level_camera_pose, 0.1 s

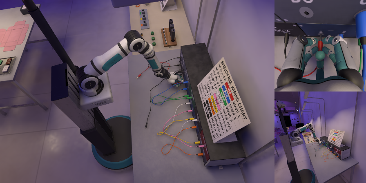R 185 1326 903, 66 75 6, -55 54 -64, 24, tips 0 -24 147, 23 -8 147, 6 14 145, 12 -17 93, -14 -2 145. Base. Camera 2225, -11 84 53, 99 13 0
R546831476566575506445554436024t500500500i500500500m500500500r500500500l500500500 B500500500

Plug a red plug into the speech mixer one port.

R548831476566575506445554436009m491492493l510506493
